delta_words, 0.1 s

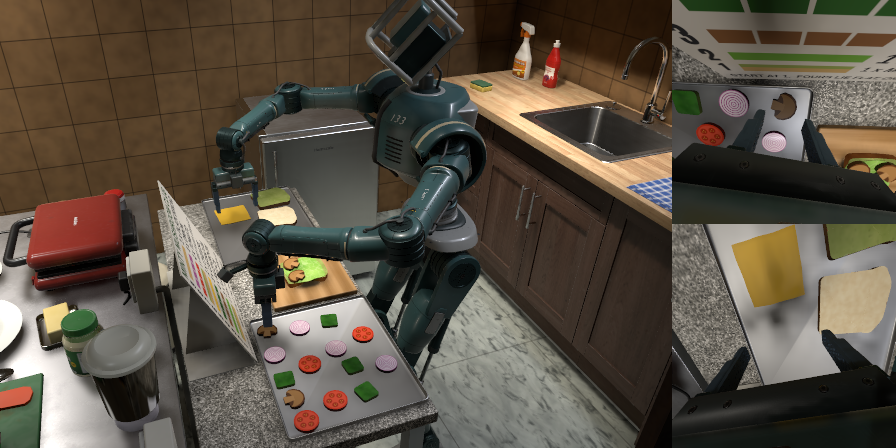R -293 823 1455, 0 100 0, 92 0 38, 100. L -159 853 1003, 0 100 0, -15 0 99, 52. Base. Camera 915, 0 52 85, 100 0 0

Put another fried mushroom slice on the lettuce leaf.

R right 0 L left 1 down 9 near 1 cw 1 B500500500
